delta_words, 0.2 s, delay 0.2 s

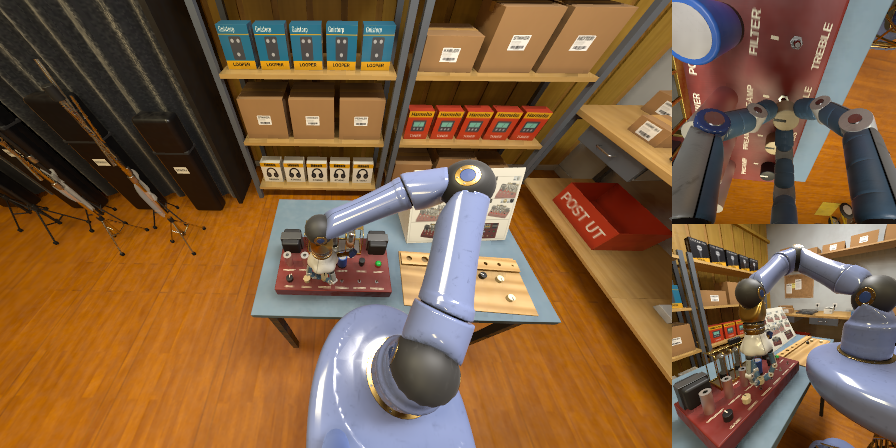R -38 693 324, 1 100 -1, -34 -1 -94, 18, tips 0 -15 146, 16 9 146, -16 9 146. Base. Head 0 52. Camera 795, 0 79 61, 100 0 0

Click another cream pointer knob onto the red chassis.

R down 9 away 1 tipnear 2 tipright 1 close 15t500510495i486493493m514492492
